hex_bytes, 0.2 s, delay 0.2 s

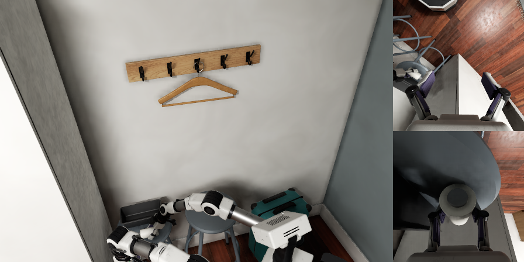R -330 1444 1049, -55 84 -6, 24 8 -97, 50. L -309 1115 631, 0 100 0, -51 0 -86, 96. Camera 2149, -3 58 82, 100 5 0

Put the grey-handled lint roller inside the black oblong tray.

78C7F5757800800800946800800800800800800000
